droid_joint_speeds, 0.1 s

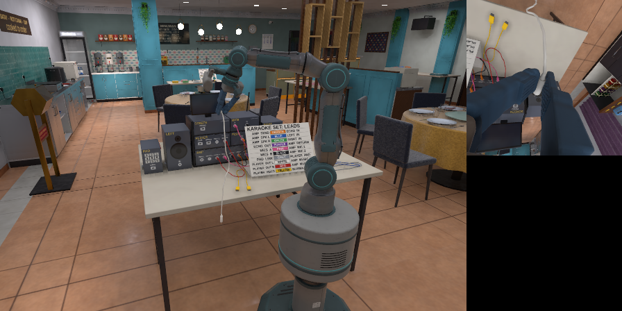R joints -73 -7 91 -11 75 68, 206 416 1249, 27 29 -92, -14 96 26, 9. Torso joints 67. Base. Camera -1010 593 1511, 92 -18 -36, -19 -98 -1

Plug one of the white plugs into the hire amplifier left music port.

[0.06, 0.03, 0.05, 0.01, -0.04, -0.06, 0.95, 0.000, 0.000, 0.000, 0.00]
